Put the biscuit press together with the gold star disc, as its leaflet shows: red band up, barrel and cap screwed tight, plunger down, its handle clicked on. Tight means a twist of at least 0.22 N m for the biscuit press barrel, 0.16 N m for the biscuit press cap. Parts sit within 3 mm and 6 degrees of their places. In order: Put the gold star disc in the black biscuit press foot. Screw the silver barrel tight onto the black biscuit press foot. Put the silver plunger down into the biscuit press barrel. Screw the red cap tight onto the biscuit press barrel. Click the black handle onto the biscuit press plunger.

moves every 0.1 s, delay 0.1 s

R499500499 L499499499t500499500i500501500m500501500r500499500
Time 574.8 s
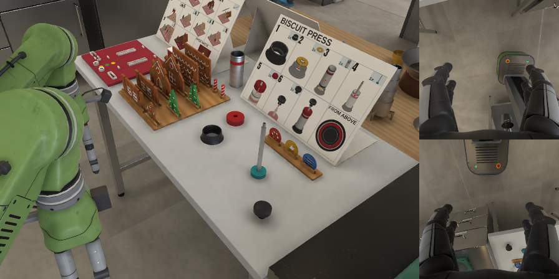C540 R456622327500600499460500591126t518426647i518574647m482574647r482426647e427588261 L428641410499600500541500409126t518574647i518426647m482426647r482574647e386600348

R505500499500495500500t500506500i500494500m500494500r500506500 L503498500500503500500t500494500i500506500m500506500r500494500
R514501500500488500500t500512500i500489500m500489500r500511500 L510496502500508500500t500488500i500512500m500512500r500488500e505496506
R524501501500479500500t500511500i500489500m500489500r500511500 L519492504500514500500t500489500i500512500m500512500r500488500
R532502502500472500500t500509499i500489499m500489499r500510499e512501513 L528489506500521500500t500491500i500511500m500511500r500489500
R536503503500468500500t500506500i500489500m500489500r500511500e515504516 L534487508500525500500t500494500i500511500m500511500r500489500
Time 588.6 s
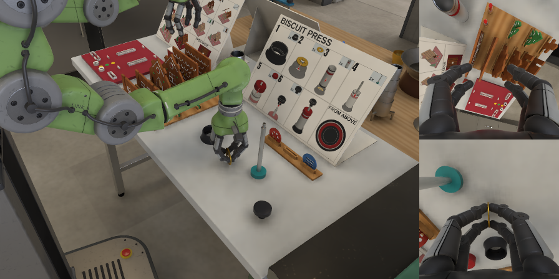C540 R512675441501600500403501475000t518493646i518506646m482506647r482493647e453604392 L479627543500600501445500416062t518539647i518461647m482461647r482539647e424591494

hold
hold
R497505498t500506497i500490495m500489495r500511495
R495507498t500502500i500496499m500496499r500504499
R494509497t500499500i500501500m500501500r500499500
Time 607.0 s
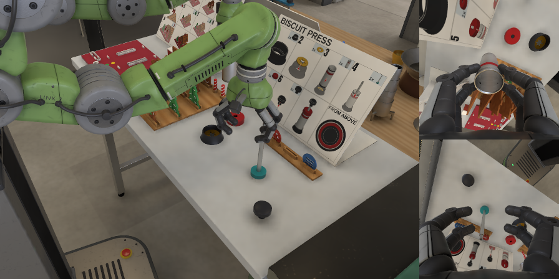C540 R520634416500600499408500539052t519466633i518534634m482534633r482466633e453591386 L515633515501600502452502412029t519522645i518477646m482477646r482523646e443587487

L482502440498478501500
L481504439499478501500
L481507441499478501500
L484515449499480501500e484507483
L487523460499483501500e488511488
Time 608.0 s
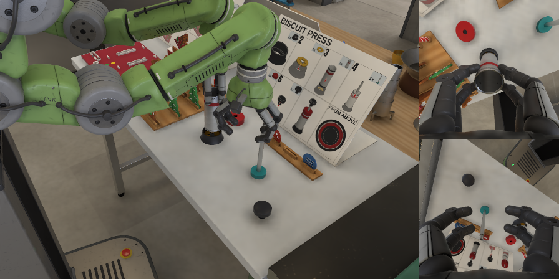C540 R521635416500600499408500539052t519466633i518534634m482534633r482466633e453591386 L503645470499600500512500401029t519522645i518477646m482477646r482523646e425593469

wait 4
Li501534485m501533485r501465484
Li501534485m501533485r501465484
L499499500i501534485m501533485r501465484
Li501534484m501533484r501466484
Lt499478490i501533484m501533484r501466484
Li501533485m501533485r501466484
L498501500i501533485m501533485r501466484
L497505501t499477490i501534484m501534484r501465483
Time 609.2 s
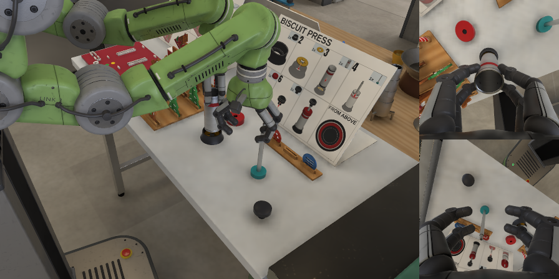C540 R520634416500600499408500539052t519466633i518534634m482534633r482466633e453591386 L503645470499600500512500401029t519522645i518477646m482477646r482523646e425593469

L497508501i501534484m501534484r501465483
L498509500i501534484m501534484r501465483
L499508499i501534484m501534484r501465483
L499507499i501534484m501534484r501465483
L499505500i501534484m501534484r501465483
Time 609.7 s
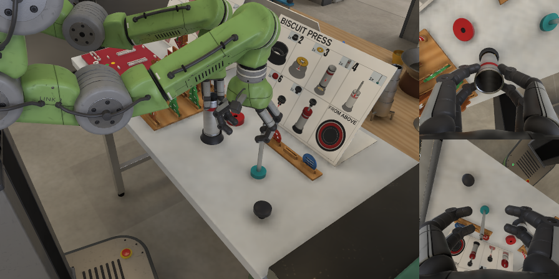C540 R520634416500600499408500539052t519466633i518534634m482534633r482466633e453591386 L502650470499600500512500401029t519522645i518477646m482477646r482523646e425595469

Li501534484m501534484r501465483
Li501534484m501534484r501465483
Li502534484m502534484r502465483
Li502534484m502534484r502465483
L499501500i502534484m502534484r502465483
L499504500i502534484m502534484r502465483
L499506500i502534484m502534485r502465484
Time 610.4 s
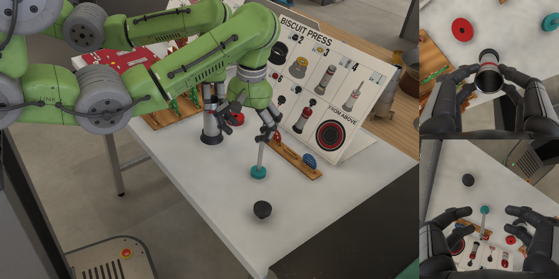C540 R520634416500600499408500539052t519466633i518534634m482534633r482466633e453591386 L502651470500600500512500401028t519522645i518477646m482477646r482523646e424596469

L499508501i502534484m502534484r502466484
R500500500500501500500 L499509501500507500500i502534484m502534484r502466484
L499509501500520501500i502534484m502534484r502465484
R501500501500500500500 L499509501500534501500
L498509501500546501500i500535483m500535483r500464483
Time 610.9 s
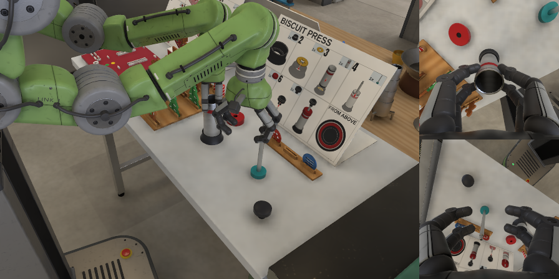C540 R520634416500600499408500540052t519466633i518534634m482534633r482466633e453591386 L502651470500600500492500400028t519522645i518477645m482477645r482523645e425596469

L498509501500552501500
L498509501500554500500
L498508501500555500500
L498509501500554501500t499476489m500535483
L498509501501554501500
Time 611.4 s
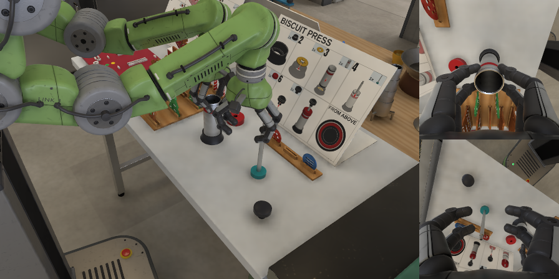C540 R520634416500600499408500540052t519466633i518534634m482534633r482466633e453591386 L502652469501600500408501460028t519522645i518477645m482478645r482523645e425600469

L498508501501554500500
L498508501500555500500
L498508501500555501500t499476489i500537482m500536482r500463482
L499508501501554501500
L499508501500554500500
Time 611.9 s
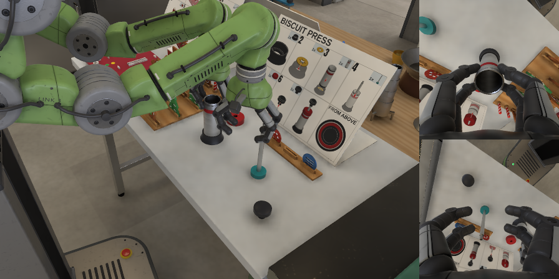C540 R520634416500600499408500540052t519466633i518534634m482534633r482466633e453591386 L502652469501600500412501548028t520521645i518477645m482478645r482523645e426602469

L498508501500555500500m500536482
L498507501500555501500r500462481
L498507501501554501500t498476489
L499507501500554500500
L498507501500554500500
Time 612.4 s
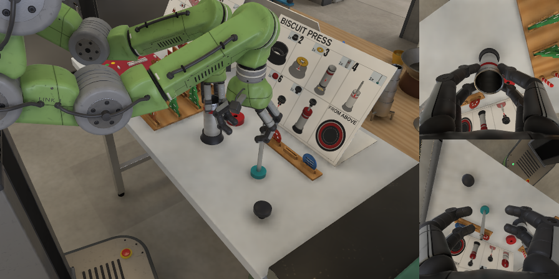C540 R520634416500600499408500540052t519466633i518534634m482534633r482466633e453591386 L501652469502600499505501600028t520521645i518477645m482478645r482523645e426606469

L498507500500554500500
L498507500501555500500
L498507500501555500500
L498507500500554501500
L497507500500554501500
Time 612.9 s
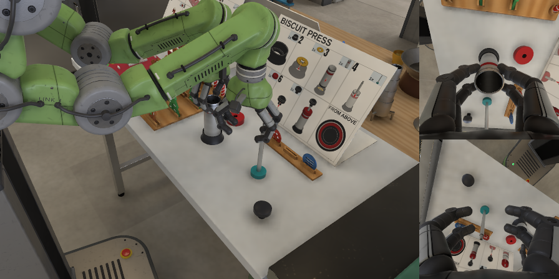C540 R520634416500600499408500540052t519466633i518534634m482534633r482466633e453591386 L501652470501600499587500548028t520521645i518477645m482478645r482523645e427608469

L497507500500554500500
L497507500500555500500
L497507500500550500500
L497507500500541500500
L497507500500528500500
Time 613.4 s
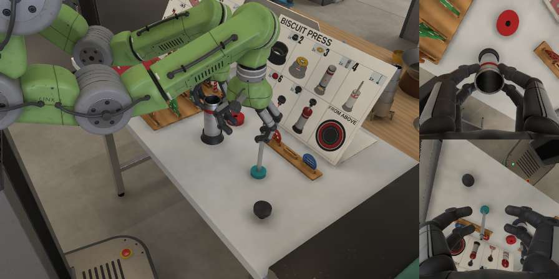C540 R520634416500600499408500540052t519466633i518534634m482534633r482466633e453591386 L502652470500600499594499466028t520521645i518477645m482478645r482523645e427610469

L498507500500513500500
hold
L497507500
L497507500500500501500
hold
hold
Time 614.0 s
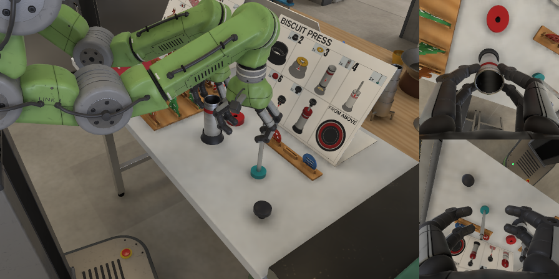C540 R520634416500600499408500540052t519466633i518534634m482534633r482466633e453591386 L502652470500600499586500449028t520521645i518477645m482478645r482523645e428611469

L497502500t499487495i500520493m500520493r500479493
L497498500t500501500i500501500m500501500r500499500
L498497500i500499500m500499500r500501500
Lt500501500i500499500m500499500
Lt500501500i500499500m500499500r500501500
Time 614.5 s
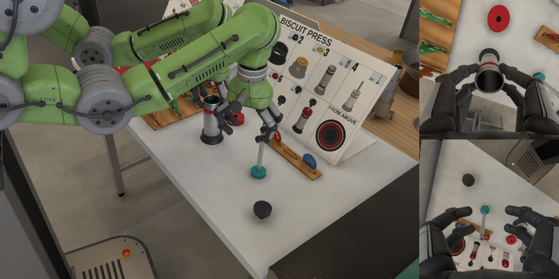C540 R521635416500600499408500540052t519466633i518534634m482534633r482466633e453591386 L502651471499600499586500449032t520524645i518475646m482476646r482525646e427611469

L498499500500498499500t500502500i500499500m500498500r500502500
L499499500500487500500t499507500i500494500m500494500r500506500
L499499500500474500500t498508500i500492500m500493500r500507500
R499500500 L499500500500462500500t498507501i500494501m500494501r500505501
L499500500500453500500t499502501
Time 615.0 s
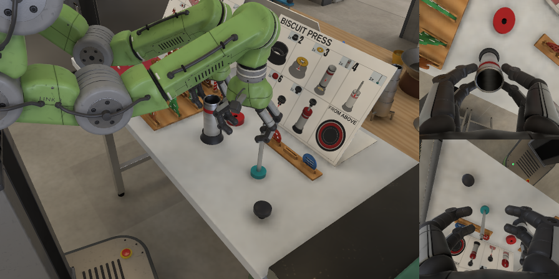C540 R521634416500600499408500540052t519466633i518534634m482534633r482466633e453591386 L501651470500600499597500475047t519532646i518469646m482469646r482532646e427609469

L499499500500449500500
L499499500500448500500
L499500500500448500500
L499500501500449500500
L499499500500449500500
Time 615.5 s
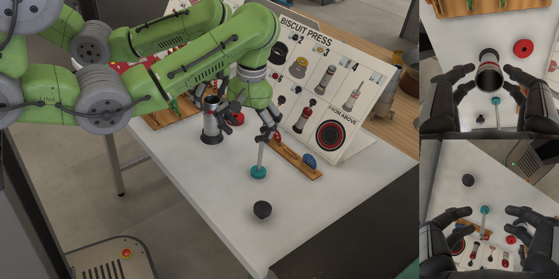C540 R520634416500600499408500540052t519466633i518534634m482534633r482466633e453591386 L501651470500600499582500557049t518532647i518467647m482467647r482533647e426606469

L499499500500449500500
L499499500500449500500e499496500
L499500501500448500500
L499499500499448500500
L499499500500449500500
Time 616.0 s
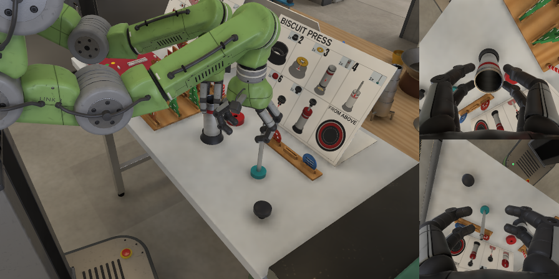C540 R520634416500600499408500540052t519466633i518534634m482534633r482466633e453591386 L501651470501600500499500600049t518532647i518467647m482467647r482533647e426603469

L499499500500449500500
L499499499500449500500
L499500500500449500500e500496500
L499500500500448500500
L499499501500448500500
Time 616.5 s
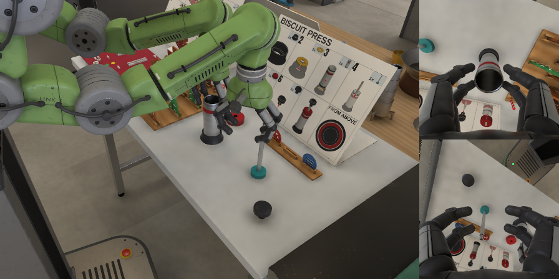C540 R520634416500600499408500540052t519466633i518534634m482534633r482466633e453592386 L502651469500600500412500547049t518532647i518467647m482467647r482533647e425599469

L499499500500448500500
L499500500500449500500
L499500500500449499500
L499500500500448499500
L499500499500450500500e500495500
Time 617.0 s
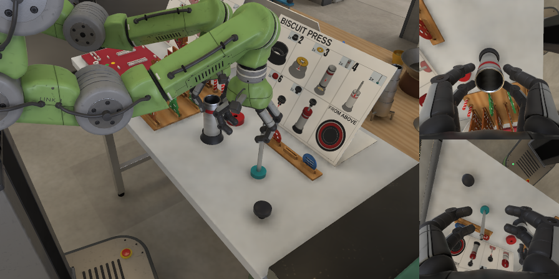C540 R520635416500600499408500540052t519466633i518534634m482534633r482466633e453592386 L502651470500600501412500453049t518532647i518467647m482467647r482533647e424594469

L499499500500458500500
L499499500500467500500
L499499500500481500500
hold
hold
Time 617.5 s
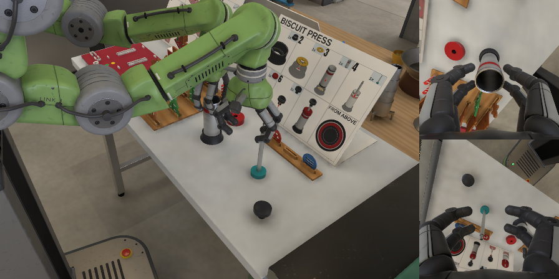C540 R521635416500600499408500540052t519466633i518534634m482534633r482466633e453591386 L502651470499600500453500412049t518532647i518467647m482467647r482533647e424592469

hold
Lt500495500i500506500m500506500r500494500
Lt500489500i500512500m500511500r500488500
Lt500496500i500507499m500506499r500493499
Lt500486496i500520494m500520494r500480494
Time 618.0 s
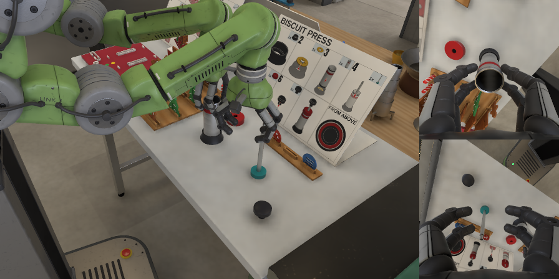C540 R520635416500600499408500540052t519466633i518534634m482534633r482466633e453591386 L502651470499600501454500411035t518525647i518474647m482474647r482525647e424592469

Lt500479492i500530487m500530487r500470487
Lt500476490i500534485m500533485r500466484
hold
Li500532485m500531486
L499501500r500468485
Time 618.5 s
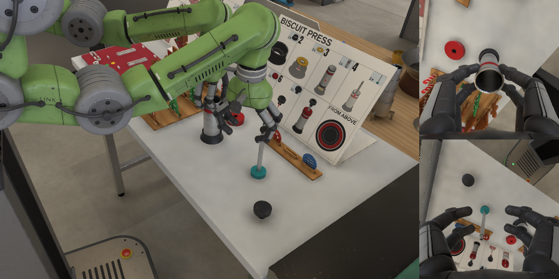C540 R520635416500600499408500540052t519466633i518534634m482534633r482466633e453591386 L502651470499600501454500411030t519523645i518477646m482477645r482523646e424592469

L499504500
L498506500
L498509500t499476490i500535483m500535484r500465483
L499509500500507500500t499475488i500537481m500536482r500463481
L499509500500520501500t499475489r500463482
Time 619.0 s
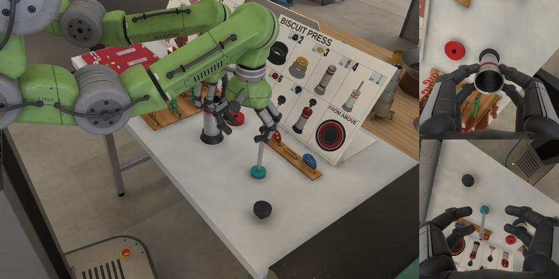C540 R520634416500600499408500540052t519466633i518534634m482534633r482466633e453591386 L502652470500600501452501412029t519522645i518477645m482477645r482523645e424592469

L499509500500535501500
L498509500500547501500
L498509500500553501500
L498509500500555501500
L498509499500555501500
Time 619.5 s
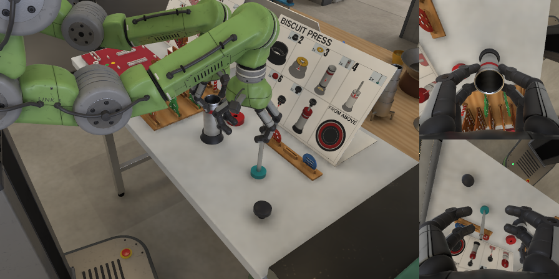C540 R520634416500600499408500540052t519466633i518534634m482534633r482466633e453592386 L502652470501600501405501470029t519522645i518477645m482478645r482523645e425595469

L498509499500555501500
L498509499500555500500
L498509499500555500500
L498509499500555501500
L498508499500555501500
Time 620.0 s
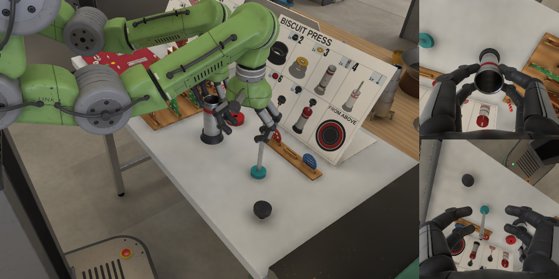C540 R520634416500600499408500540052t519466633i518534634m482534633r482466633e453592386 L502652469502600500425501566029t519522645i518477645m482478645r482523645e425598469

L498508499500555501500
L498508499500555500500
L498508499500555500500
L498508499500556500500
L498508499500556501500
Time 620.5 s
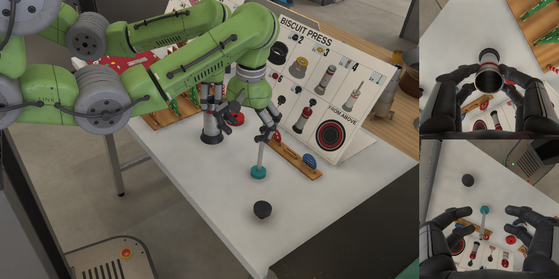C540 R520634416500600499408500540052t519466633i518534634m482534633r482466633e453592386 L501652470502600499517501598029t519522645i518477645m482478645r482523645e425602469

L498508499500555501500
L498508500500555500500
L498508500500555500500
L498508500500555500500
L498508500500555500500
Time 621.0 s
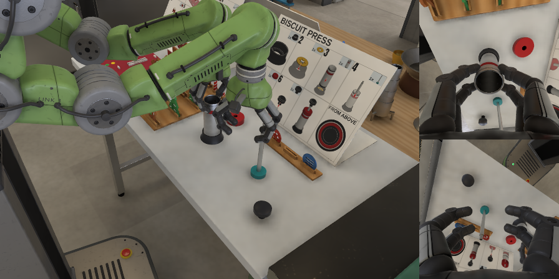C540 R520634416500600499408500540052t519466633i518534634m482534633r482466633e453592386 L501652470501600499593500536029t519522645i518477645m482477645r482523645e426605469

L498508500500555500500
L498508499500555500500
L498508499500551501500
L498507499500542501500
L499507499500528500500
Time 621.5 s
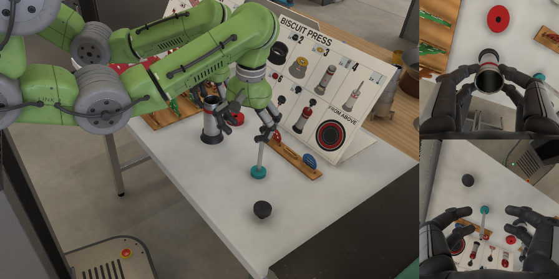C540 R520634416500600499408500540052t519466633i518534634m482534633r482466633e453592386 L502652471500600499582500443029t519522645i518477645m482477645r482523645e427608469

L499507499500513500500
hold
hold
L498502499t499481492i500529488m500529488r500471488
L498498499t500493498i500511497m500510497r500489497
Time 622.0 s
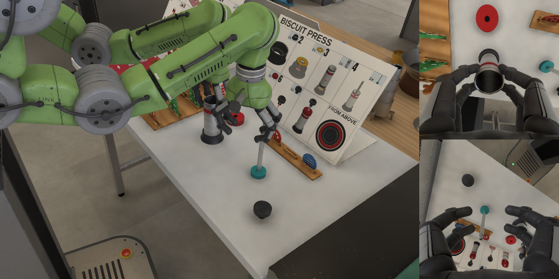C540 R520634416500600499408500540052t519466633i518534634m482534633r482466633e453591386 L502652471500600500571500429029t519522645i518477645m482477645r482523645e427608469

L498497500t500501500i500500501m500499500r500500501
Lt500501500i500499500r500501500
Lt500501500i500499500m500499500r500501500
L499498499500498500500t500501500i500499499m500499500r500501499
L499499499500487500500t500505500i500495500m500495500r500505500
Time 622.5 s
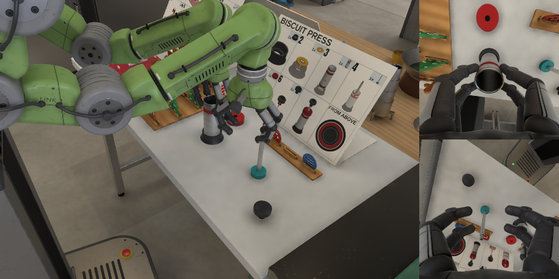C540 R520634416500600499408500540052t519466633i518534634m482534633r482466633e453591386 L502651470499600500571500430035t519525646i518474646m482474646r482526646e427608469

L499500500500474500500t499507500i500493500m500493500r500507500
L499500500500462500500t499506501m500494501
L499500500500454500500
L499500500500450500500i500499501
L499499500500449500500
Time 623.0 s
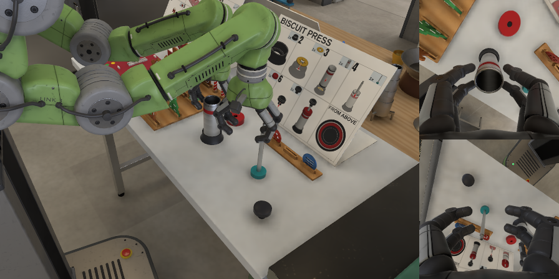C540 R521635416500600499408500540052t519466633i518534634m482534633r482466633e453591386 L501652470499600499599500485049t518532647i518468646m482468646r482532646e426606469

L498499500500449500500
L498499500500449500500
L499500500500449500500
L500500500500449500500
L499500500500449500500
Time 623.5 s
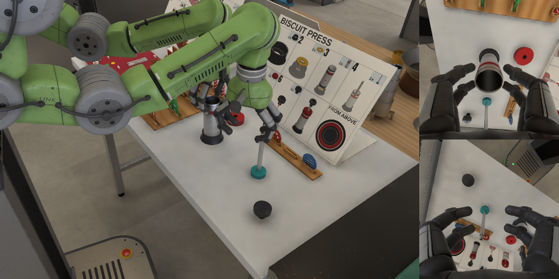C540 R520634416500600499408500540052t519466633i518534634m482534633r482466633e453591386 L501651470500600499568500573049t518532647i518468647m482467646r482533646e425602469

L499499500500449500500e500496500
L499499500500449500500
L499499500500450500500
L499500500500450500500
L499499500500449500500
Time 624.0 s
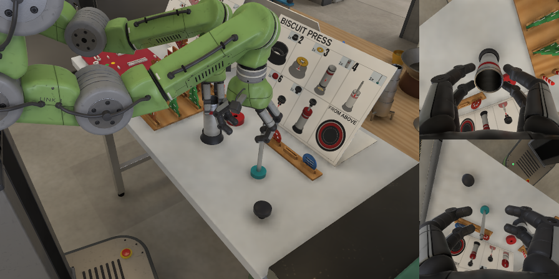C540 R520634416500600499408500540052t519466633i518534634m482534633r482466633e453592386 L501651469501600500479500598049t518532647i518468647m482467646r482533646e425598469

L498499500500449500500
L499500500500449500500
L499500500500450500500
L499500500500449500500
L499499500500449499500e500496500
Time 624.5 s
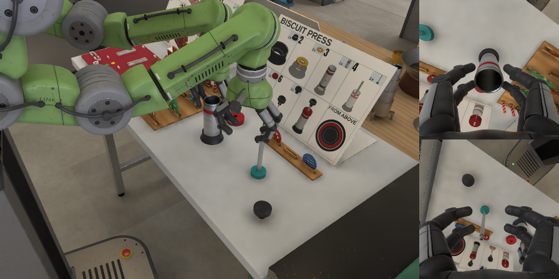C540 R520634416500600499408500540052t519466633i518534634m482534633r482466633e453592386 L502651469500600501408500539049t518532647i518468647m482467646r482533646e425594469

L499499500500449499500
L499500500500449500500
L499500500500449500500
L499499500500450500500
L498499500499451500500
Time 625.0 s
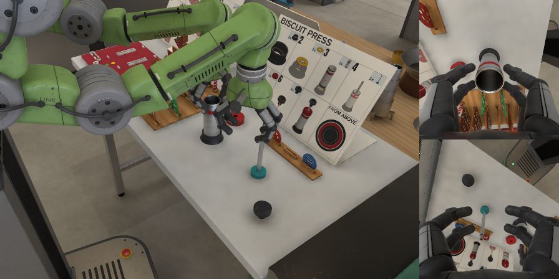C540 R520634416500600499408500540052t519466633i518534634m482534633r482466633e453592386 L502652470500600501416500446049t518532647i518468647m482467646r482533646e424590469

L499499500500458500500
L499499500500467500500
L499499500500482499500
L498500500500494500500
hold
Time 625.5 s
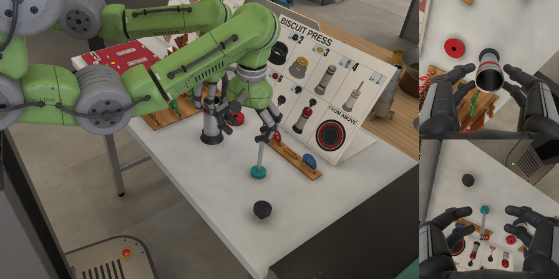C540 R520635416500600499408500540052t519466633i518534634m482534633r482466633e453592386 L502652470500600500460500408049t518532647i518468647m482467646r482533646e424587469

hold
Lt500497500i500503500m500503500r500498501
Lt500492500i500509500m500508500r500492501
Lt500489500i500511500m500511500r500489500
Lt500492498i500512497m500511497r500489497
Lt500484494i500523491m500523492r500478492
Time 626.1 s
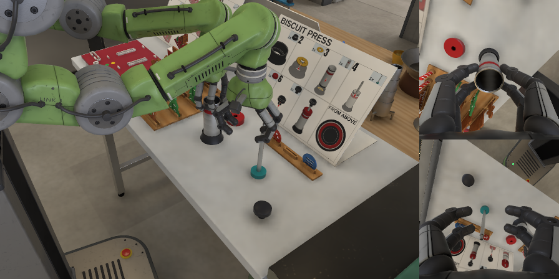C540 R520635416500600499408500540052t519466633i518534634m482534633r482466633e453592386 L502651470499600500460500408035t518525647i518474647m482475647r482525647e424587469

Lt500481492i500529487m500527489r500473489
Lt500481493m500525490
Li500527489
L499499500
L499502500
L500505500
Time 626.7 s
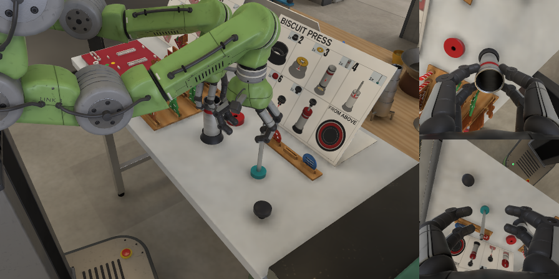C540 R520635416500600499408500540052t519466633i518534634m482534633r482466633e453592386 L502652470499600500460500409031t519524646i518477646m482478645r482524646e424587469

L499507499t499480492i500529487m500526489r500472488
L498509499500502500500t499478491i500532485m500530487r500469486
L498509500500513500500t499475489i500536482m500533484r500465484
L498509500500527500500t499474489i500538481m500535483r500464483
L499509500500541501500
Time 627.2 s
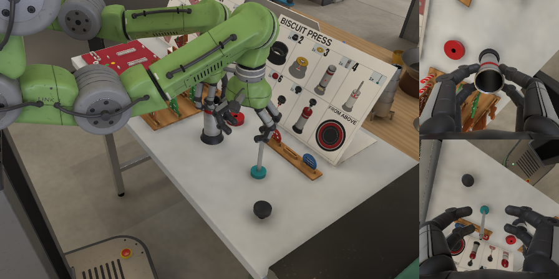C540 R520634416500600499408500540052t519466633i518534634m482534633r482466633e453592386 L502652470500600500452500412030t519523645i518477645m482478645r482523645e424588469

L499509500501551501500m500535483
L499509500501554501500
L498509499500555501500
L498509499500556501500
L497509500500556500500
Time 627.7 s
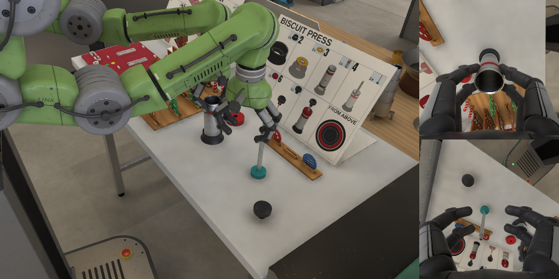C540 R520634416500600499408500540052t519466633i518534634m482534633r482466633e453592386 L502652470501600501402501483030t519523645i518477645m482478645r482523645e425591469

L497509500500555500500
L497509500501555501500
L497509500501555501500
L497509500500555501500
L497509500500555500500
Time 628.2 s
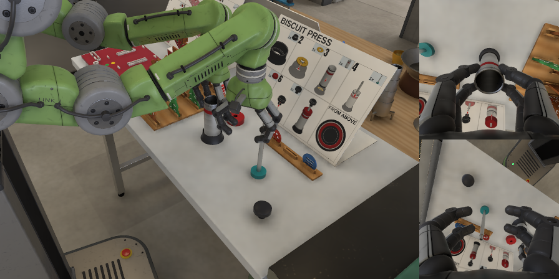C540 R520634416500600499408500540052t519466633i518534634m482534633r482466633e453592386 L502652469502600500435501576030t519523645i518477645m482478645r482523645e425595469

L497509500500556500500
L497508500500555501500
L497508500500555501500
L497508500500555500500
L497508500500555500500
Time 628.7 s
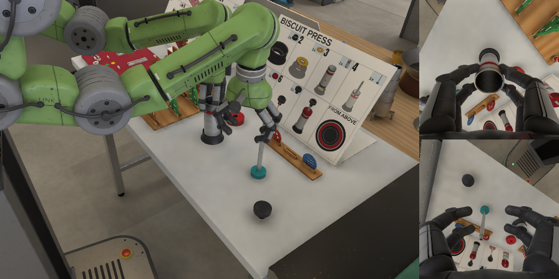C540 R520634416500600499408500540052t519466633i518534634m482534633r482466633e453592386 L501653470501600499531501595030t519523645i518477645m482478645r482523645e425598469

L497508501500555500500
L497508501500556500500
L497508501501556500500
L497508501501555501500
L498507501500555501500
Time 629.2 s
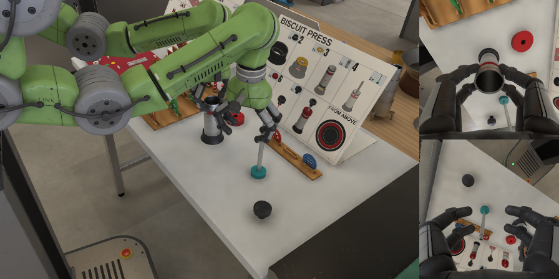C540 R520634416500600499408500540052t519466633i518534634m482534633r482466633e453592386 L501653470501600499598499522030t519523645i518477645m482478645r482523645e425602469

L498507501500553501500
L498507501500546500500
L498507501500536500500
L498507501500520501500
L498507501500507501500
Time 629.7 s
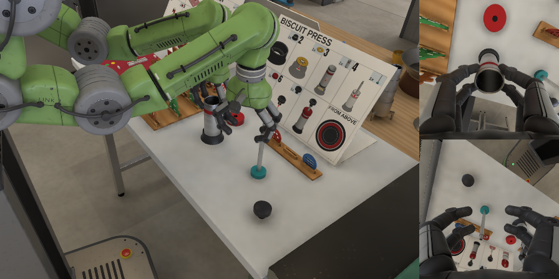C540 R520634416500600499408500540052t519466633i518534634m482534633r482466633e453592386 L502653470500600500579500439030t519523645i518477645m482478645r482523645e426605469

hold
hold
L498502501t499481492i500530487m500527488r500472488
L498497501t500493498i500511497m500510497r500490497
L498497501t500501500i500500501m500499500r500500501
L498497500t500501500i500499500m500499500r500501500
